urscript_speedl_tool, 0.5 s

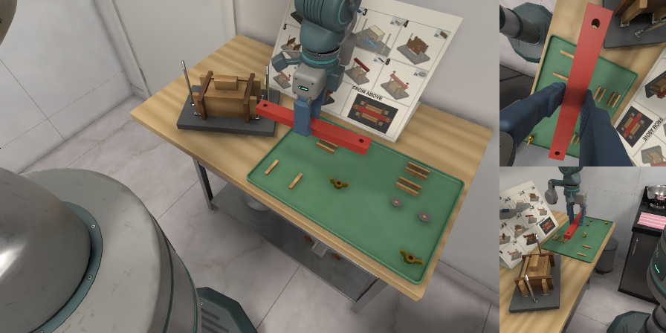R 106 462 470, 0 100 1, 52 -1 85, 29. Camera 1412, -4 80 60, 100 5 0

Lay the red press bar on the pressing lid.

speedl(in_tool([0.151, 0.017, -0.048, 0.00, 0.00, -0.27]), a=5)
rq_move(255)
